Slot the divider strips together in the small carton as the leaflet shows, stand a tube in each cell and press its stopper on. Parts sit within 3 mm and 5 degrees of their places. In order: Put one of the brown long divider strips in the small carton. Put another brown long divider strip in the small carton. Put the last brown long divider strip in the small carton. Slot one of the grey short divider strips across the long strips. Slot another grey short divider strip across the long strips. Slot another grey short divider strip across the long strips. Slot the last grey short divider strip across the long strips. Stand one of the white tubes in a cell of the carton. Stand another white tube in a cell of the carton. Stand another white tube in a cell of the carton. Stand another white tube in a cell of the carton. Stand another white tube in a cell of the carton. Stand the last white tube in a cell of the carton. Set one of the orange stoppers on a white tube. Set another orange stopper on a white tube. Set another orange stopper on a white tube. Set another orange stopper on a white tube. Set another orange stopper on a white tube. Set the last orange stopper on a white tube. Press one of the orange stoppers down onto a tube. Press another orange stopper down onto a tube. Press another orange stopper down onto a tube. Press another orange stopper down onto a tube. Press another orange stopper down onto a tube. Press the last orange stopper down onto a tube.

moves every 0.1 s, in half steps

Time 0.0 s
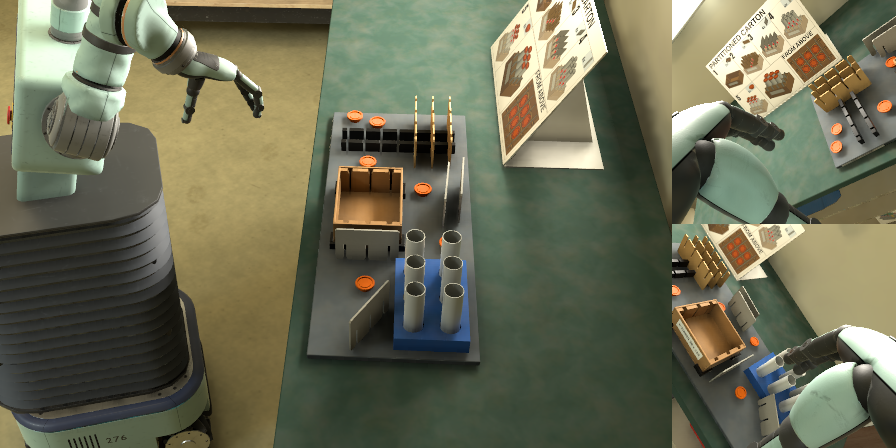C543 R448696520500600500597500523081t513490603i518589604m503590605e411664581 L445701617500600500403500477081t513510603i518411604m503410605e400670682

R497496501 L497498501
R496490500 L496492500
R494478500501500498500e498484499 L494478500501500498500e496484499
R491466501e496470500 L491464501e492468499
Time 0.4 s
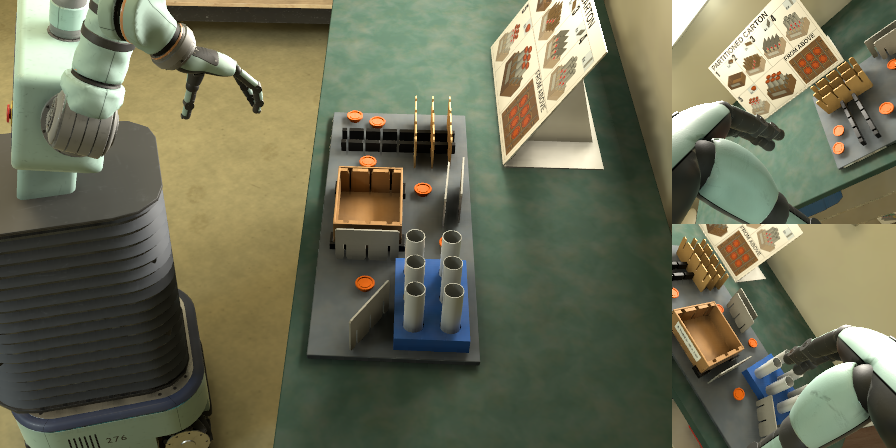C543 R447693520500600500597500523081t513490603i518589604m503590605e411663581 L445698617500600500403500477081t513510603i518411604m503410605e399668682

R491462501e497464501 L491460501e494462500
R496468500e512476503 L496468500e498470499
R503478503e518486503 L503480503e502482501
R509492504499500502500 L509494506499500502500e506496502
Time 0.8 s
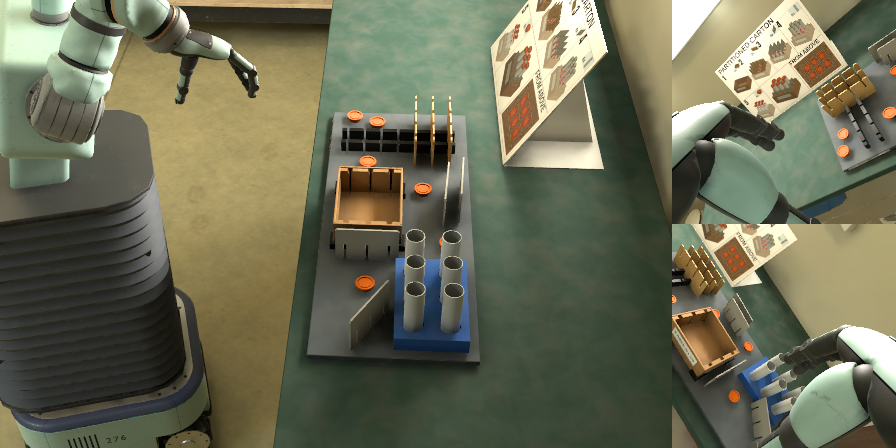C543 R447687520500600501597500523081t513490603i518589604m503590605e411656581 L444692617500600500403500477081t513510603i518411604m503410605e397661682

hold
hold
hold
hold
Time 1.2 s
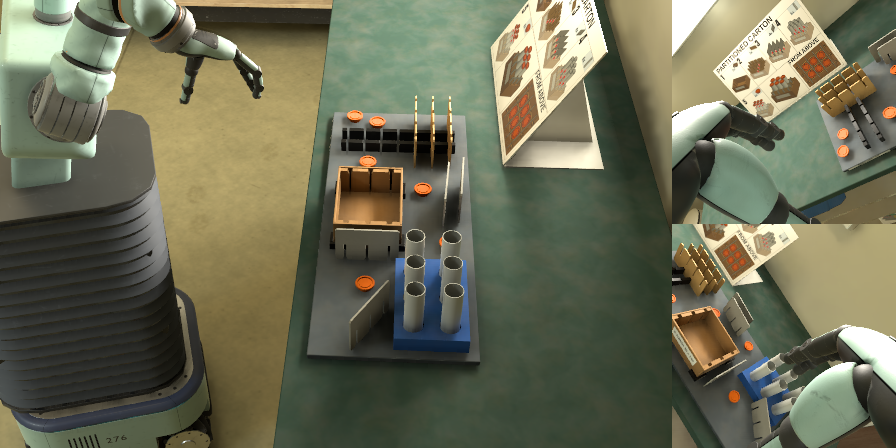C543 R448688520500600500597500523081t513490603i518589604m503590605e412656581 L445693617500600500403500477081t513510603i518411604m503410605e398661682

L494496500
Re493496502
hold
Re491496501
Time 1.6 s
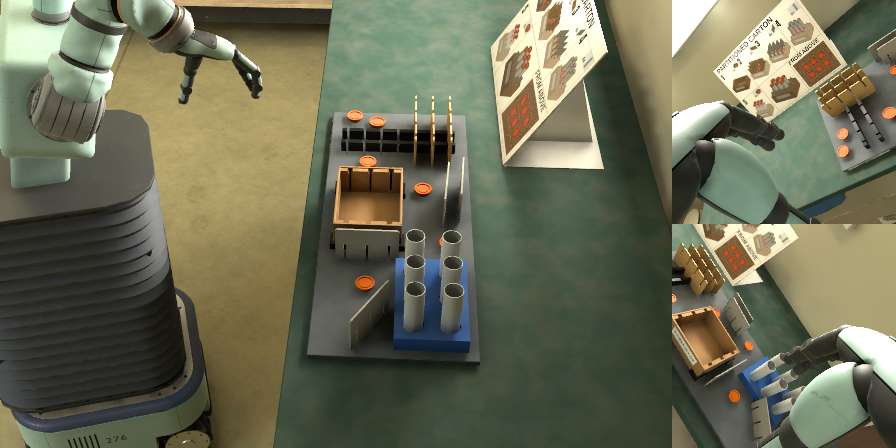C543 R448688520500600500597500523081t513490603i518589604m503590605e410655581 L445693617500600500403500477081t513510603i518411604m503410605e398661682

hold
hold
hold
hold
B501499499
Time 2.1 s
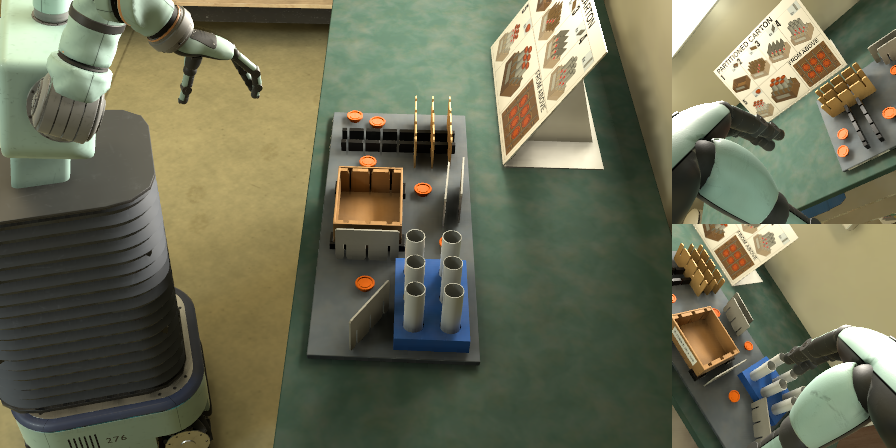C543 R448688520500600500597500523081t513490603i518589604m503590605e409655581 L445692617500600500403500477081t513510603i518411604m503410605e398661682

B504493494
B511482484
B518471474
B523461465
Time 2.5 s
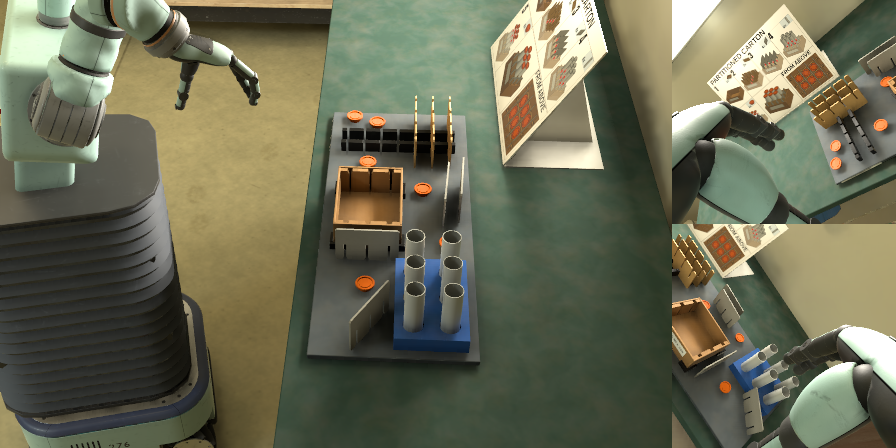C543 R448687511500600499598500518081t513490603i518589604m503590605e414655572 L450692608500600499402500482081t513510603i518411604m503410605e407661673

B527454459
B529450455
B530448454
B529450455
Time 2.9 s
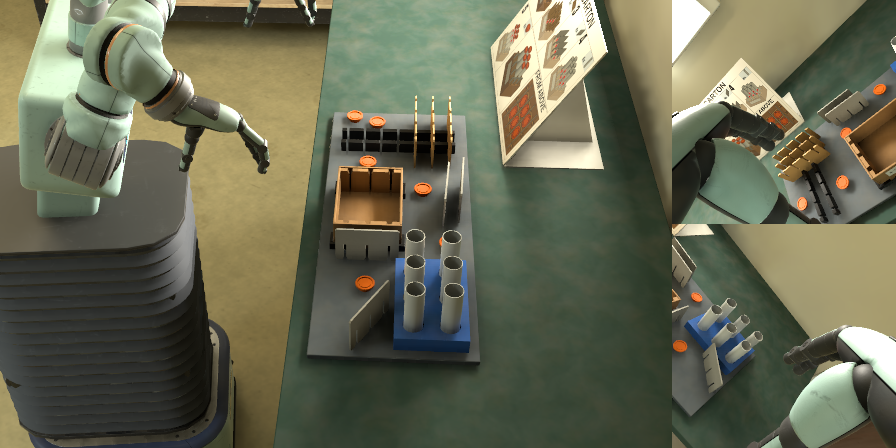C543 R453688477500600500600500505081t513490603i518589604m503590605e425655544 L467693573500600500400500495081t513510603i518411604m503410605e432661645

B526456460
B522463467
B516472475
B510484485
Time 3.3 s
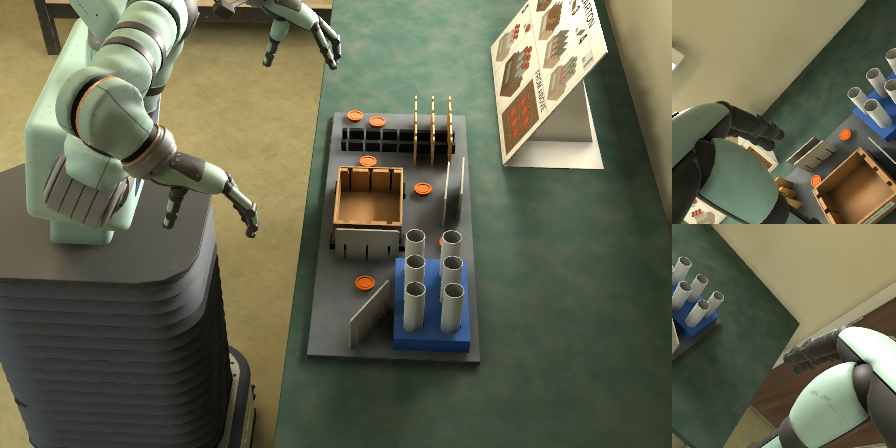C543 R451688453500600501600500495081t513490603i518589604m503590605e430655522 L475693547500600501400500505081t513510603i518411604m503410605e448661622

hold
hold
hold
hold
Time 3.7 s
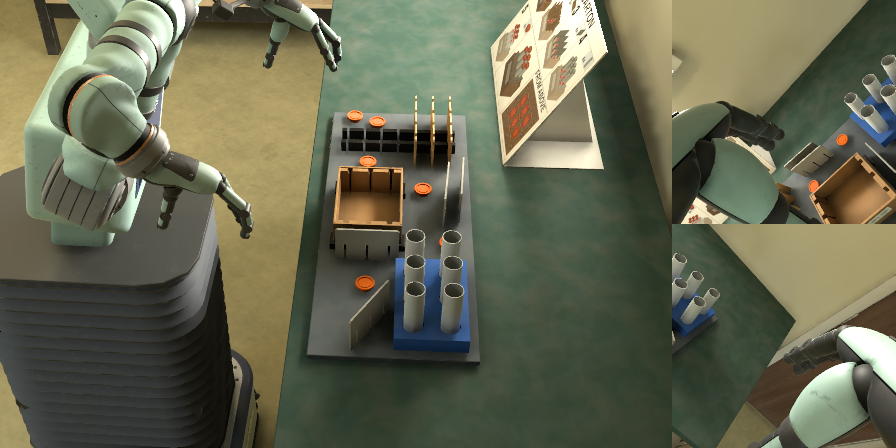C543 R450687452500600500600500494081t513490603i518589604m503590605e431655520 L475692545500600500400500506081t513510603i518411604m503410605e450661620

hold
hold
hold
hold
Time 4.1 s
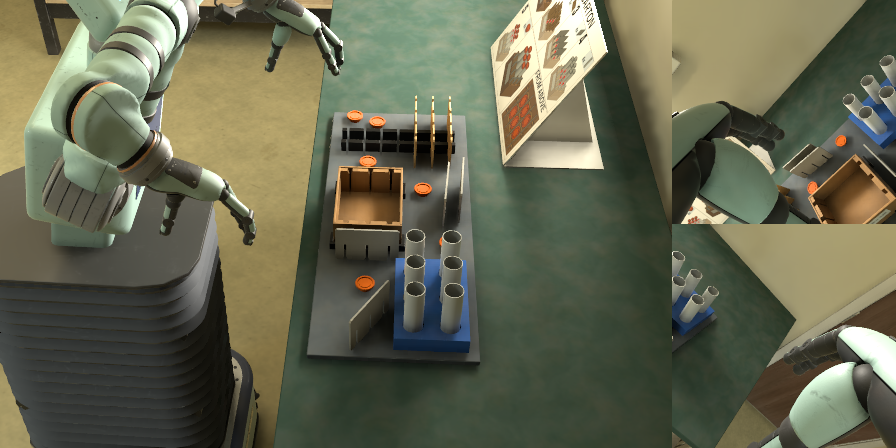C543 R451688450500600501600500494081t513490603i518589604m503590605e431655520 L476693543500600500400500506081t513510603i518411604m503410605e450661619

hold
hold
hold
R499496497501502498500
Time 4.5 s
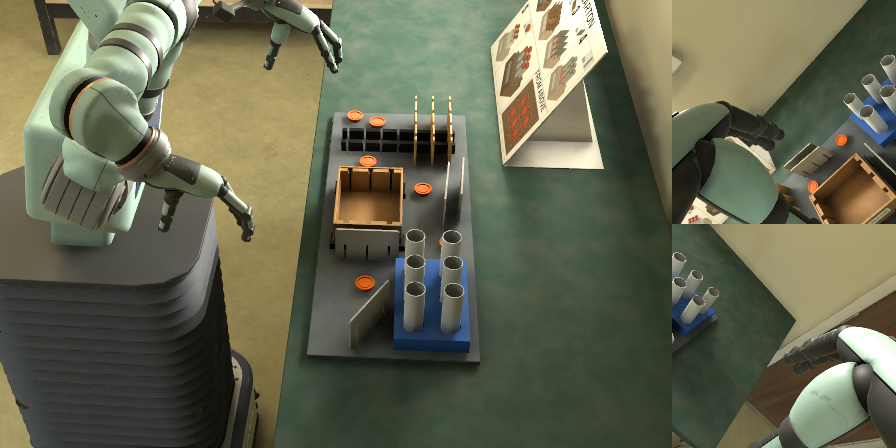C543 R450688451500600500600500494081t513490603i518589604m503590605e431655520 L476692544500600500400500506081t513510603i518411604m503410605e450661620

R497492492500508496500
R494486489500514494500
R491480484499518491500
R489472479499524487500
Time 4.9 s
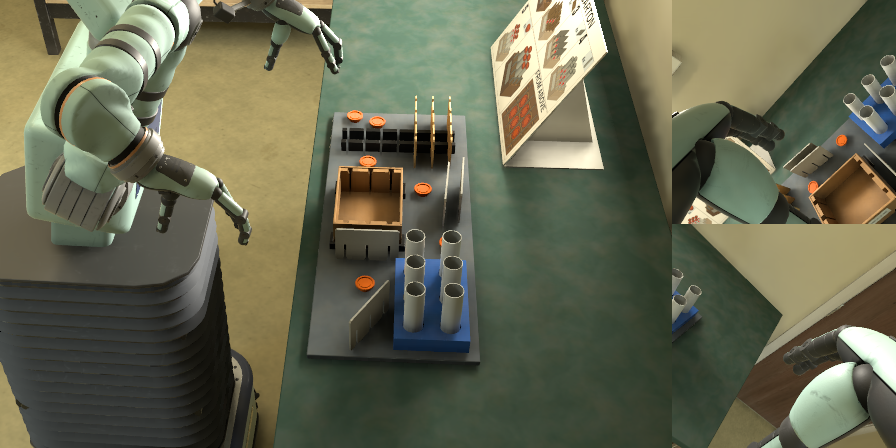C543 R450685448505600500599496484081t513490603i518589604m503590605e433656519 L476692544500600500400500506081t513510603i518411604m503410605e450661620

R488466471498530482500e526514484
R485460468497534480500e531518480
R481452467494536478500e534518479
R477440465491540475500e535520477
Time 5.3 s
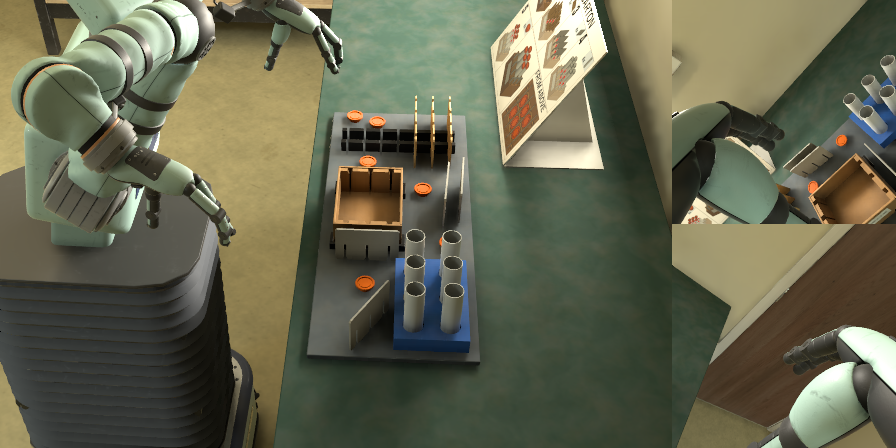C543 R447677440519598495590481460081t513490603i518589604m503590605e438658514 L476692544500600500400500506081t513510603i518411604m503410605e450661620

R474430468487542473500e537524476
R471422476480540473500e541530473
R473414487475538477500e545536473
R480412501467536485500e550544472
